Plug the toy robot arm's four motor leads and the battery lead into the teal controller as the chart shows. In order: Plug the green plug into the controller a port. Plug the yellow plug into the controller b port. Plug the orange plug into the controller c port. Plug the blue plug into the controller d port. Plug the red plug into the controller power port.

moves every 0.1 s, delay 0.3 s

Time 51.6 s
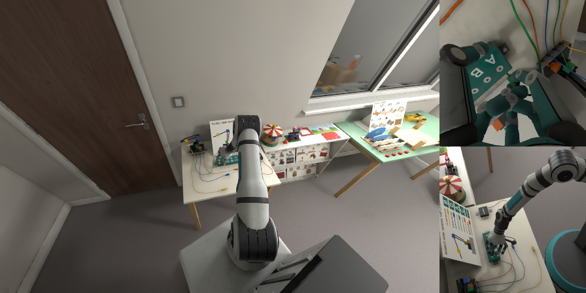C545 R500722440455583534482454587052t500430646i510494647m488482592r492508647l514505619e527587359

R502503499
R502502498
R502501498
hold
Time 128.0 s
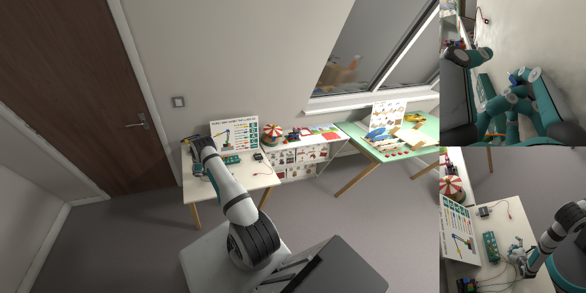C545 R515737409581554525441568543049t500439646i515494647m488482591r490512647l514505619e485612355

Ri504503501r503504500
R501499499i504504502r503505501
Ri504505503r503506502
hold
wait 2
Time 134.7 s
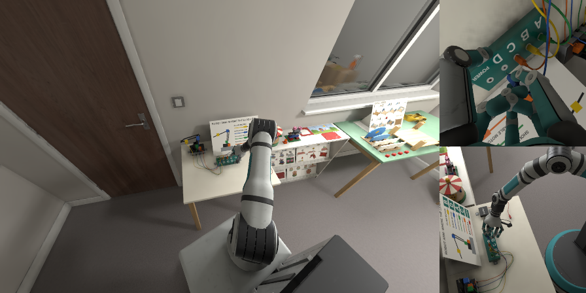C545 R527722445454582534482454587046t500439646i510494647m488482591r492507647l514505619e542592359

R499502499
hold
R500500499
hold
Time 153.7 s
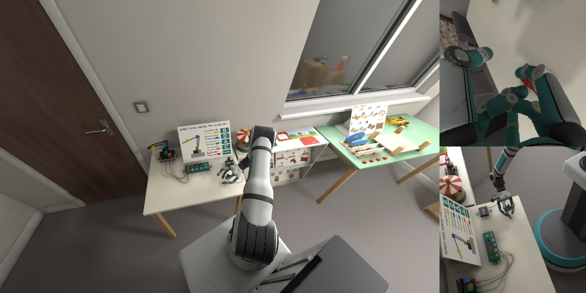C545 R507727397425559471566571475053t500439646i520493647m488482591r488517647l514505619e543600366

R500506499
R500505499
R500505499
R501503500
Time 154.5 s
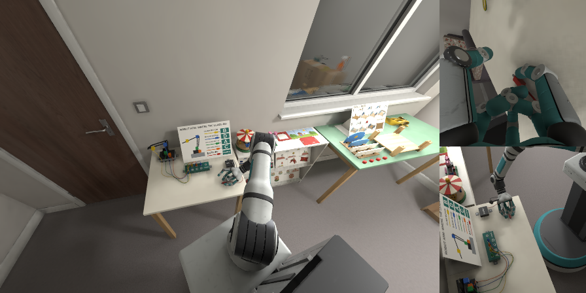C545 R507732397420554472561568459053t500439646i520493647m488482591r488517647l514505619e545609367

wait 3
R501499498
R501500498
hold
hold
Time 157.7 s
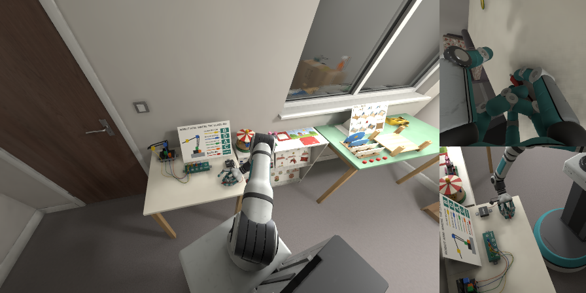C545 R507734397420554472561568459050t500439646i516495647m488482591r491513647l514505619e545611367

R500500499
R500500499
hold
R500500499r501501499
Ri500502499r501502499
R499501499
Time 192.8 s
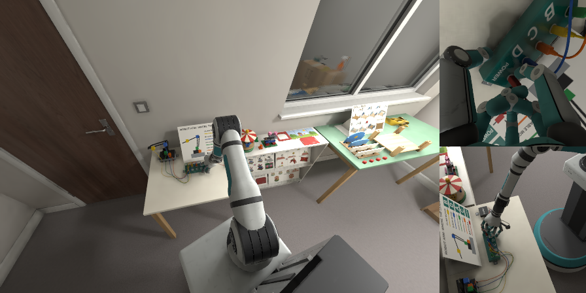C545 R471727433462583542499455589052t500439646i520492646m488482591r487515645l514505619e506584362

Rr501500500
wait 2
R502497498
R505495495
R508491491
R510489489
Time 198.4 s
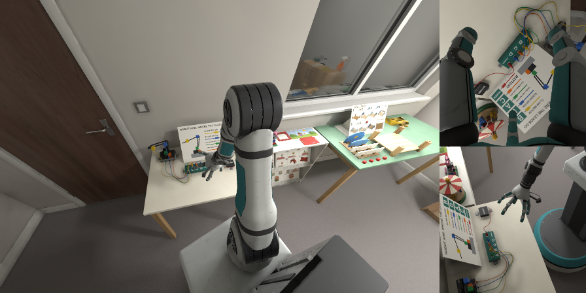C545 R480678392462583542499455589158t500410647i585472647m553573647r447573647l414472646e516537318

hold
hold
hold
hold
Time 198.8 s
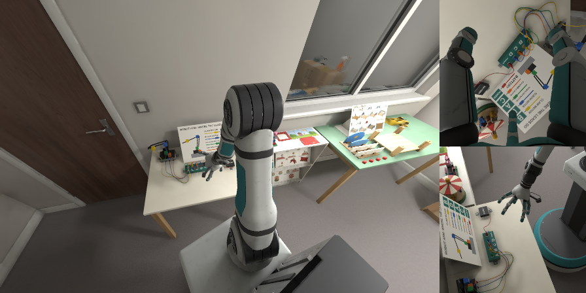C545 R480678392462583542499455589158t500410647i585472647m553573647r447573647l414472646e516537318

hold
hold
hold
hold
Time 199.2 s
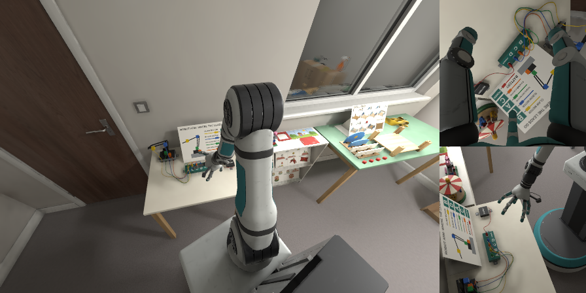C545 R480678392462583542499455589158t500410647i585472647m553573647r447573647l414472646e516537318

done
